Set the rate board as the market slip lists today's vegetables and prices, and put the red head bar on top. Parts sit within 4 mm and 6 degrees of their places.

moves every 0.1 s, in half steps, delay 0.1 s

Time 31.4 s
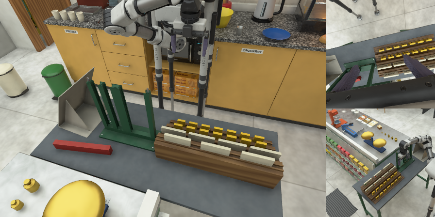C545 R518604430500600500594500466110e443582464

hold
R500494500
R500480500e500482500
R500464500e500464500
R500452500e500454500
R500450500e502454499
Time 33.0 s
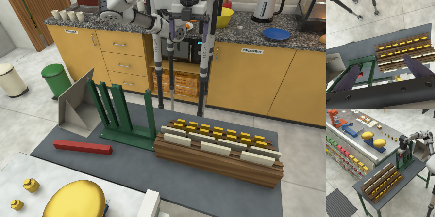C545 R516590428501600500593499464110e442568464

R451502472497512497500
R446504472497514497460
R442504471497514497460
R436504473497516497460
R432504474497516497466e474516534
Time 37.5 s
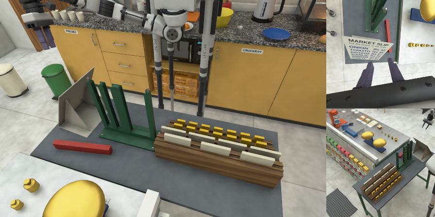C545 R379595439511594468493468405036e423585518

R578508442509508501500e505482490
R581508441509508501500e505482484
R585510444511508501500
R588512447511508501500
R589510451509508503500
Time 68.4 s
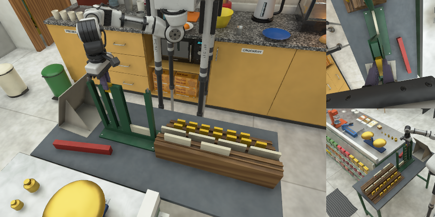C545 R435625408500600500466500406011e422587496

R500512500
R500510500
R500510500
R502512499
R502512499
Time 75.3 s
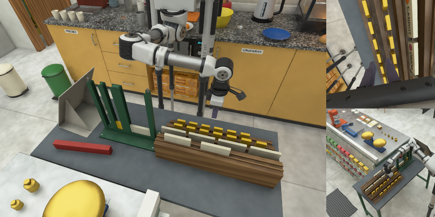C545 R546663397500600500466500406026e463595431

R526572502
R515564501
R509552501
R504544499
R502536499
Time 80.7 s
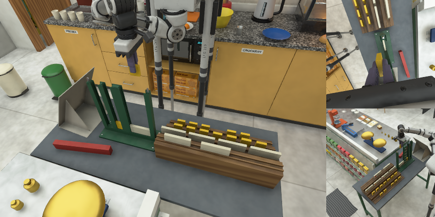C545 R464602403500600500466500406011e429578480

R397502520e488500546
R403502518e494488546
R412500519e496490537
R424500517
R435504514
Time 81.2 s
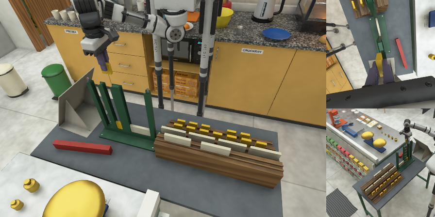C545 R437603409500600500466500406011e426577492

R447512512
R460518512
R470526510
R477532508
R487536504
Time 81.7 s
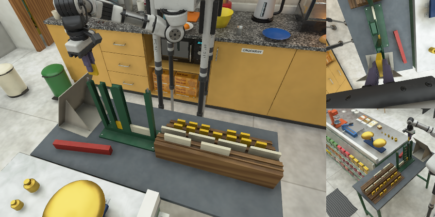C545 R424606412500600500466500406011e424581496

R494536502
R498526501
R500516500
hold
hold
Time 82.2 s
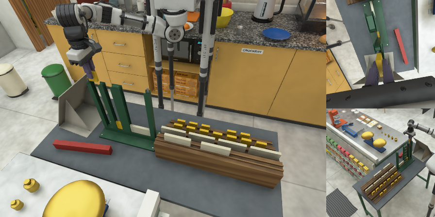C545 R422614413500600500466500406011e423585498

hold
R500502500
R502508499
R502512499
R500512500e501496504
R500512500e502494506
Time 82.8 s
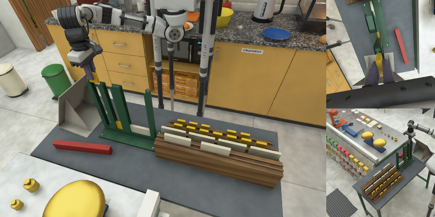C545 R422616413500600500466500406011e422586499

R500512500e502494506
R500512500e501494504
R498512501e501494504
R498512501e499498504
R500512500e499500504
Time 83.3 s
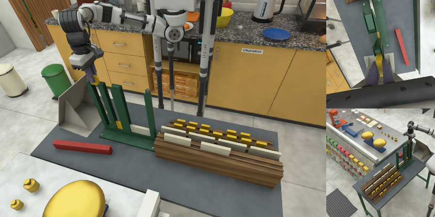C545 R422619413500600500466500406011e423584500

R500512500e499502503
R500512500e499504503
R498512501
R498512501
R500512500
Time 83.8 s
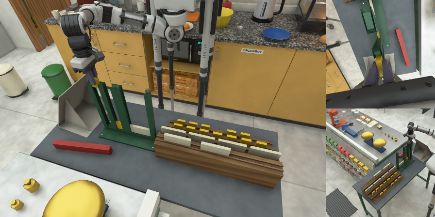C545 R422622413500600500466500406011e423585501

R500512500
R500512500
R501510502
R501510502
R500512500
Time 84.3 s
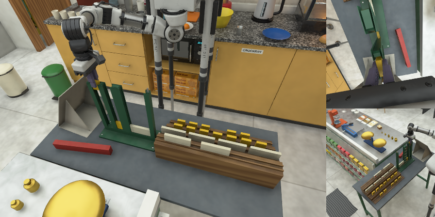C545 R422625413500600500466500406011e422586501

R500512500
R500512500
R500510500
R500510500
R500512500
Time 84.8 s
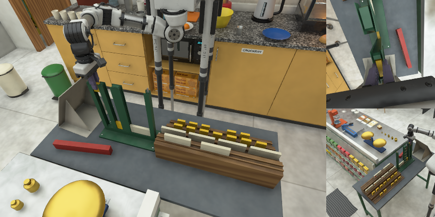C545 R422628413500600500466500406011e421588502

R500512500
R500512500
R500510500
R500510500
R500512500
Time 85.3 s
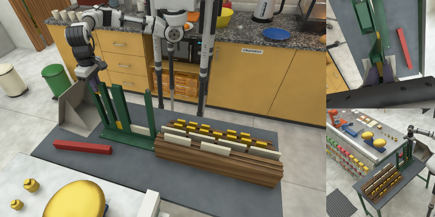C545 R422631413500600500466500406011e421589502

R500512500
R500512500
hold
hold
hold
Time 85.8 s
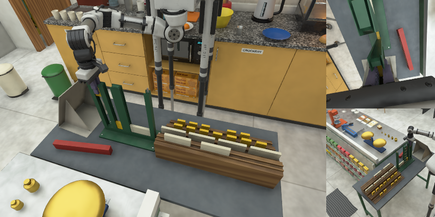C545 R422634413500600500466500406011e421590502

R499500498500500500515
hold
hold
hold
hold
hold
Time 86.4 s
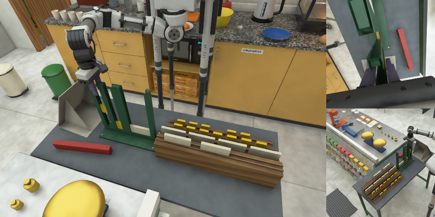C545 R422634413500600500466500406026e421590502

R501498502
R501492502
R500482500
R500470500
R502456499
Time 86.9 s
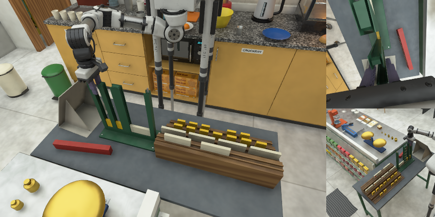C545 R422632413500600500466500406026e421589502

R501444497
R501442497
R501450497
R502462499
R500476500
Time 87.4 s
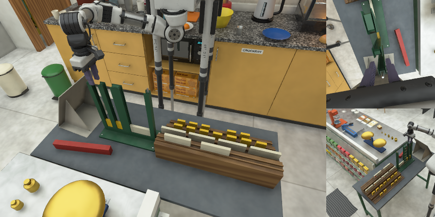C545 R422619413500600500466500406026e423583500

R498486501
R498494501
hold
R500500500
hold
R502500499
R506496498
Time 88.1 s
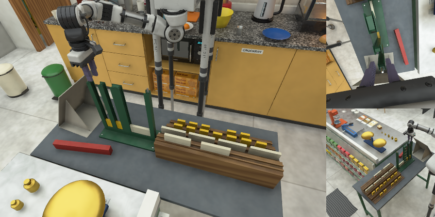C545 R422615413500600500466500406026e424581500

R511492496
R521488493
R533488487
R544488481
R556490479
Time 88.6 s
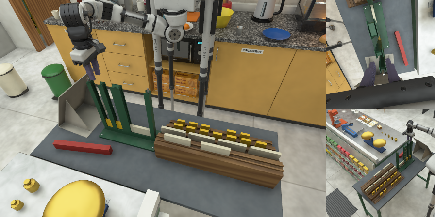C545 R427613411500600500466500406026e425580498

R570492476
R583494470
R592498467
R600500464
R602502465
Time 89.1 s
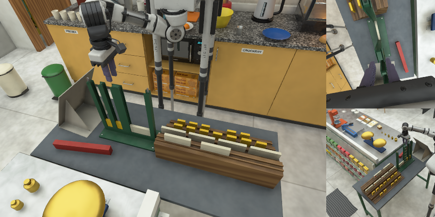C545 R446611404500600500466500406026e427576489

R602504465
R601502462
R603500461
R604498463e532506426
R604500465e535512423
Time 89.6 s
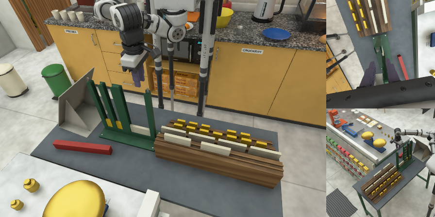C545 R473612394500600500466500406026e435573473

R606504464
R604510465
R603518467
R599528467
R598534465
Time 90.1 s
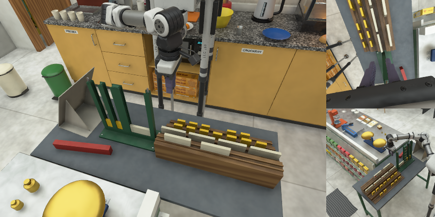C545 R501614385500600500466500406026e446573454

R596538465
R595542468
R595544468
R592544465
R592544465
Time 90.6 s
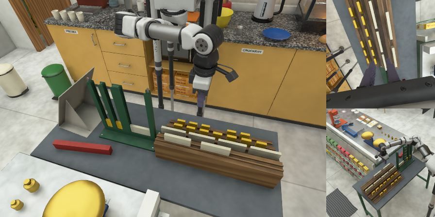C545 R527624376500600501466500406026e462577438

R592544467
R594544466
R594546466
R593548469
R593546469
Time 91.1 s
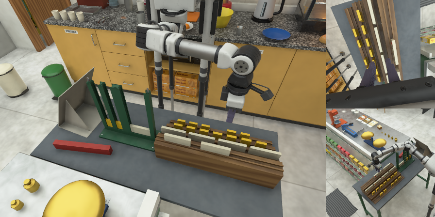C545 R552636367500600501466500406026e483584425

R590544467
R587542469
R577540472
R564540476
R552544480
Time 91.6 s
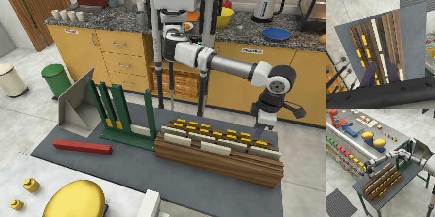C545 R575648359500600501466500406026e507593419

R541548484
R532554487
R522556490
R513554494
R507546496
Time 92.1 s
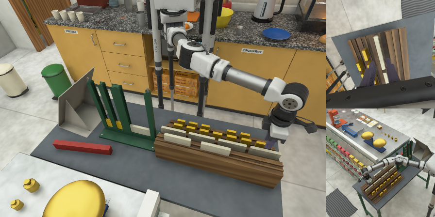C545 R585661355500600500466500406026e520601418

R503538497
R502534499
R500532500
R497530499
R497528499
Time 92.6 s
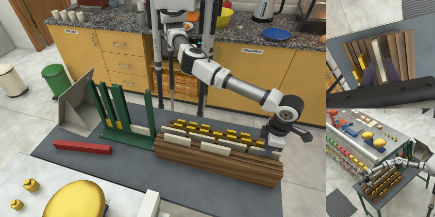C545 R586671355500600500466500406026e522607418

R500520500
R500512500
hold
hold
R500498500500500500474
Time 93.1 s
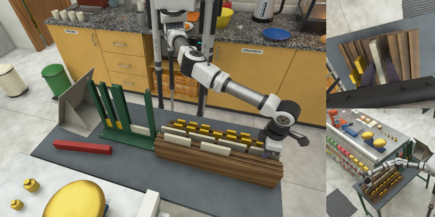C545 R586676355500600500466500406026e521609417

hold
hold
hold
hold
hold
hold
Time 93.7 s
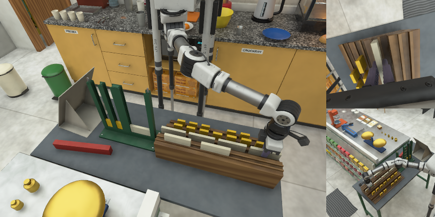C545 R586676355500600500466500406011e522609417

hold
R499494498
R497488499
R497478499
R497470499
R498460501
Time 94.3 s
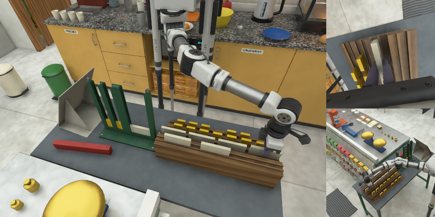C545 R586673355500600500466500406011e521608417

R498452501
R496438501
R495428504
R488426508
R476430510
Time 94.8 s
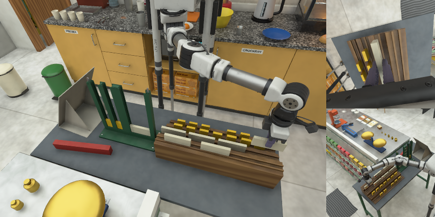C545 R585657355500600500466500406011e520601418

R464434512
R456440515
R445446519
R436450522
R424448524
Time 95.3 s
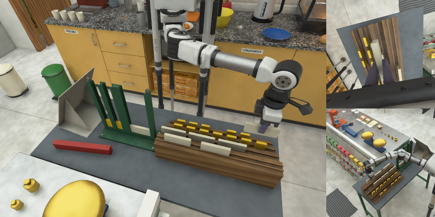C545 R574641359500600499466499406011e508591419

R416446526
R410444528
R409446531
R410446533
R410444533
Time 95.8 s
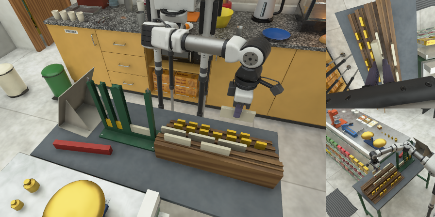C545 R551627367500600499466499406011e486581425

R412444532
R412442532e434466550
R410444533
R405444532
R403448533
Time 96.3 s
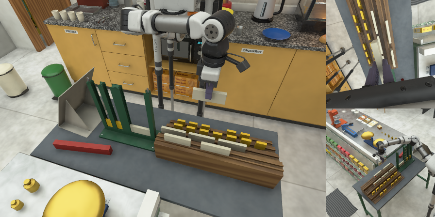C545 R527612376500600500466500406011e467573438

R403452533
R402462535
R400470536
R398480536
R398486536
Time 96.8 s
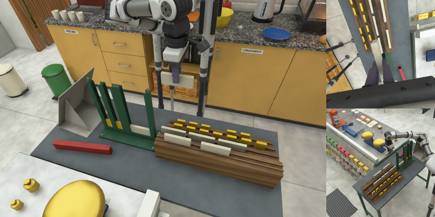C545 R501602385500600499466500406011e451569453

R400492534
R403496531
R410502528
R420504527
R432504525
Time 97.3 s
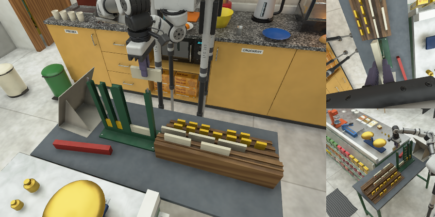C545 R476600393500600500466500406011e438572468

R444506521
R457514517
R466524512
R475534508
R485540505
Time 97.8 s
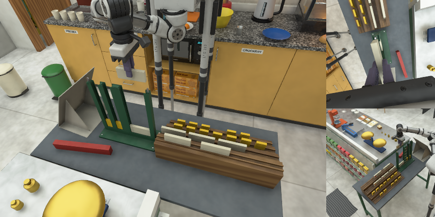C545 R463604398500600500466500406011e432575477

R492540503
R496536501
R500528500
R500516500
R500506500
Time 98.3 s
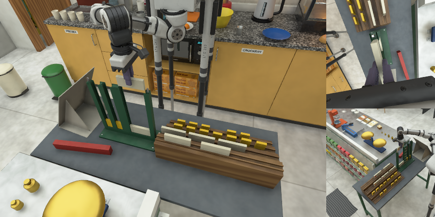C545 R461614398500600500466500406011e429580479

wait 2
R500502500
R501508502
R501510502
R501512502
R500512500
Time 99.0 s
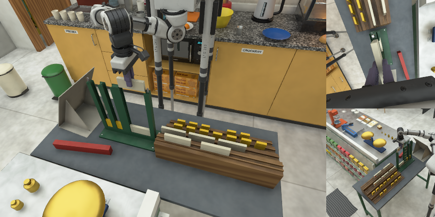C545 R461615399500600500466500406011e428581479

R500512500
R500510500
R501510502
R500512500
R500514500
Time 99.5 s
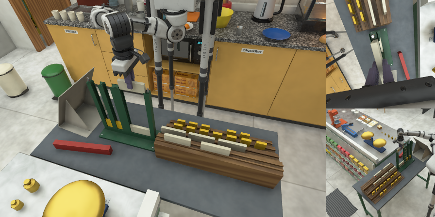C545 R461618399500600500466500406011e428583479

R500512500
R500512500
R500512500
R498512501
R498512501
